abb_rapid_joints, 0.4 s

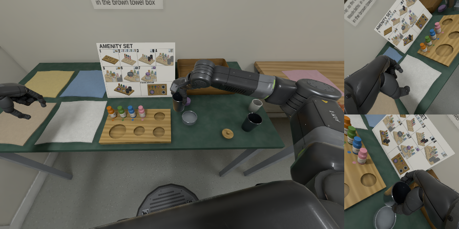R joints 73 46 -79 109 52 -65 46, 502 -142 134, 0 -1 -100, 94 35 0, 57, tips 15 7 124, 24 80 125, 6 79 125, -10 43 56, -22 42 51. L joints 38 64 -12 96 83 -83 -20, 468 409 223, 0 0 -100, -82 57 0, 27, tips 15 -18 124, 16 -76 125, 6 -43 74, -10 -40 66, -21 -39 60. Torso joints 330. Base. Head -12 52. Camera 74 -14 593, 59 -13 -80, -21 -98 0
T_ROB_R: MoveAbsJ [73.4,46.5,-78.8,109.0,52.4,-65.1,45.7], vmax, fine, tool0;
T_ROB_R: g_MoveTo 57.2;
T_ROB_R: Set_thumb [14.9,7.0,124.3];
T_ROB_R: Set_index [24.2,79.5,125.1];
T_ROB_R: Set_middle [6.5,78.9,125.0];
T_ROB_R: Set_ring [-10.0,43.2,55.7];
T_ROB_R: Set_little [-21.9,41.5,50.6];
T_ROB_L: MoveAbsJ [37.7,63.9,-12.0,95.5,83.1,-83.1,-20.4], vmax, fine, tool0;
T_ROB_L: g_MoveTo 26.9;
T_ROB_L: Set_thumb [15.4,-17.7,124.1];
T_ROB_L: Set_index [15.6,-76.1,125.4];
T_ROB_L: Set_middle [6.3,-43.1,74.1];
T_ROB_L: Set_ring [-9.7,-40.0,65.8];
T_ROB_L: Set_little [-21.0,-38.9,59.7];
Set_torso [330.0];
Set_base [0.0,0.0,0.0];
Set_head [-12.0,52.1];

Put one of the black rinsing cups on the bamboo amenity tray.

T_ROB_R: MoveAbsJ [73.8,37.6,-80.3,106.8,51.3,-65.5,45.5], vmax, fine, tool0;
T_ROB_R: g_MoveTo 42.5;
T_ROB_R: Set_thumb [16.0,35.0,120.3];
T_ROB_R: Set_index [22.7,66.2,123.2];
T_ROB_R: Set_middle [6.1,64.4,121.3];
T_ROB_R: Set_ring [-10.2,43.5,55.5];
T_ROB_R: Set_little [-21.5,41.5,50.5];
T_ROB_L: MoveAbsJ [37.6,63.9,-12.0,95.5,83.1,-83.0,-20.4], vmax, fine, tool0;
T_ROB_L: g_MoveTo 26.8;
T_ROB_L: Set_thumb [15.5,-18.1,124.1];
T_ROB_L: Set_middle [6.3,-43.1,74.2];
T_ROB_L: Set_ring [-9.8,-40.0,65.8];
T_ROB_L: Set_little [-20.8,-38.8,59.7];
Set_base [0.2,-0.1,0.0];
